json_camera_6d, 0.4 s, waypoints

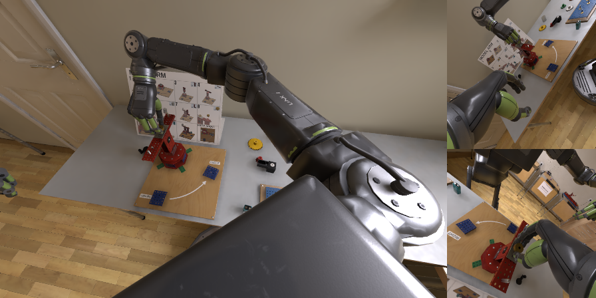R -216 -72 500, 0 58 81, -11 81 -58, 16, tips 15 29 124, 24 60 125, 6 59 125, -10 42 56, -22 41 51. L -465 105 295, 0 57 82, -58 67 -47, 40, tips 15 -19 125, 23 -74 125, 6 -75 126, -10 -40 66, -21 -39 60. Base. Head -30 55. Camera 1386, 0 -57 -82
{"right": {"position": [-0.216, -0.072, 0.500], "rotation": [0.994, 0.084, -0.065, -0.106, 0.807, -0.581], "gripper": 0.016, "thumb": [0.015, 0.029, 0.124], "index": [0.024, 0.060, 0.125], "middle": [0.006, 0.059, 0.125], "ring": [-0.010, 0.042, 0.056], "little": [-0.022, 0.041, 0.051]}, "left": {"position": [-0.465, 0.105, 0.295], "rotation": [0.816, 0.476, -0.327, -0.578, 0.670, -0.467], "gripper": 0.040, "thumb": [0.015, -0.019, 0.125], "index": [0.023, -0.074, 0.125], "middle": [0.006, -0.075, 0.126], "ring": [-0.010, -0.040, 0.066], "little": [-0.021, -0.039, 0.060]}, "base": [0.000, 0.000, 0.000], "head": [-0.520, 0.962]}

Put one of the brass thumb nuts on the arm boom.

{"right": {"position": [-0.215, -0.073, 0.501], "rotation": [0.991, 0.105, -0.080, -0.132, 0.809, -0.572], "gripper": 0.001, "thumb": [0.016, 0.037, 0.122], "index": [0.023, 0.055, 0.123], "middle": [0.006, 0.055, 0.123], "ring": [-0.010, 0.042, 0.056], "little": [-0.021, 0.041, 0.051]}, "left": {"position": [-0.465, 0.104, 0.295], "rotation": [0.816, 0.478, -0.325, -0.578, 0.669, -0.468], "gripper": 0.041, "thumb": [0.015, -0.018, 0.125], "index": [0.023, -0.075, 0.125], "middle": [0.005, -0.074, 0.125], "ring": [-0.010, -0.040, 0.066], "little": [-0.021, -0.039, 0.060]}, "base": [0.000, 0.000, 0.000], "head": [-0.520, 0.962]}
